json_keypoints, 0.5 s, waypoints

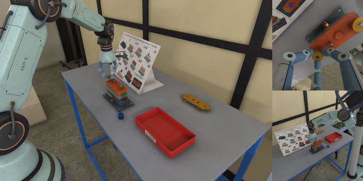R 431 332 134, 0 0 -100, -89 -45 0, 23, tips 0 -20 145, 17 9 145, -17 10 146. Base. Camera 185 -496 568, 37 76 -53, 89 -46 -4
{"arm": {"points": [430.2, 331.3, 254.4, 450.0, 341.3, 134.5, 411.2, 321.8, 134.3], "thumb": [0.0, -19.7, 145.4], "index": [17.0, 9.2, 145.4], "middle": [-17.4, 9.9, 145.6]}, "base": [0.0, 0.0, 0.000]}

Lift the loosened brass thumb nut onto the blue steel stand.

{"arm": {"points": [430.0, 332.2, 275.5, 443.2, 338.6, 155.6, 417.5, 326.3, 155.5], "thumb": [0.0, -12.6, 142.2], "index": [6.0, 5.2, 140.5], "middle": [-6.2, 3.5, 140.2]}, "base": [-0.2, -0.1, 0.000]}
